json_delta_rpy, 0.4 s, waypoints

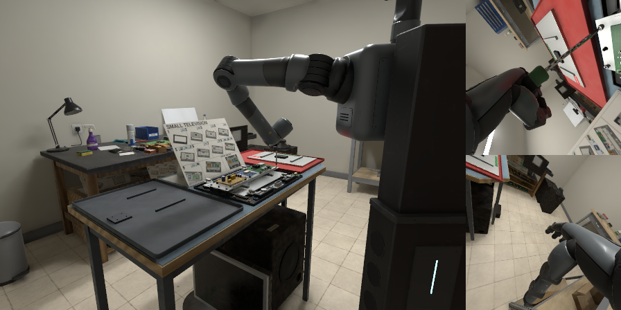R 469 -514 183, 0 0 -100, 98 21 0, 96, tips 17 -26 116, 31 121 114, 6 122 115, -20 122 111. L 597 297 186, 77 62 -14, -60 78 15, 0, tips 23 -36 94, 25 -44 67, 6 -40 66, -13 -39 61. Base. Camera -683 453 370, 98 2 -22, 1 -100 -1

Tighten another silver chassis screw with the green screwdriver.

{"right": {"position": {"x": 0.2, "y": -0.4, "z": -0.3}, "thumb": {"thumb_x": -0.2, "thumb_y": -3.4, "thumb_z": -1.8}, "index": {"index_x": -0.5, "index_y": -0.3, "index_z": 0.5}, "middle": {"middle_x": 0.0, "middle_y": 0.0, "middle_z": 0.1}, "ring": {"ring_x": -0.4, "ring_y": -0.2, "ring_z": 0.1}}, "left": {"position": {"x": -21.3, "y": 19.6, "z": -0.5}, "rotation": {"roll": 0.0, "pitch": 0.1, "yaw": 25.2}, "thumb": {"thumb_x": 0.0, "thumb_y": -0.6, "thumb_z": -0.1}, "index": {"index_x": 0.0, "index_y": -1.3, "index_z": -3.2}, "middle": {"middle_x": 0.0, "middle_y": 0.6, "middle_z": -7.5}, "ring": {"ring_x": 0.1, "ring_y": -3.3, "ring_z": -1.2}}}
